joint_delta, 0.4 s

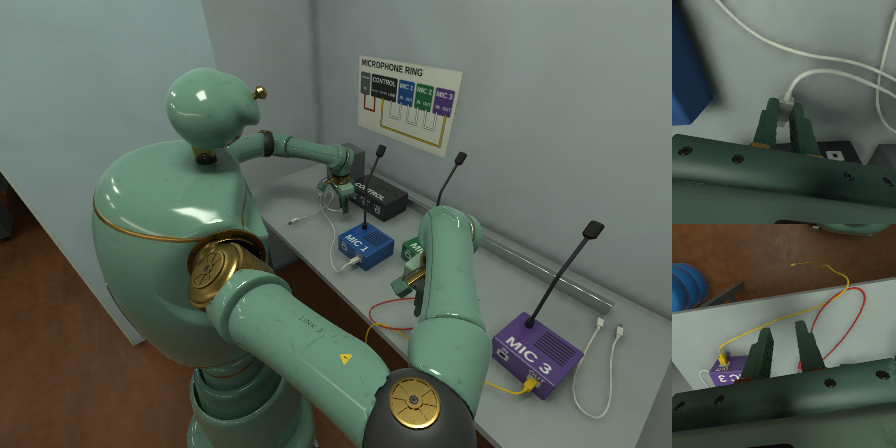R joints 130 70 -115 123 134 -106 65, 407 -324 999, 0 0 -100, -32 95 0, 27. L joints 78 52 -77 105 106 -106 83, 499 264 868, 7 1 -100, 4 100 1, 15. Torso joints 281. Base. Camera 104 -593 1507, 31 74 -60, 92 -40 -2

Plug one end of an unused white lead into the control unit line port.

R500500500500500500499500 L508370493350410537604493 B500500500
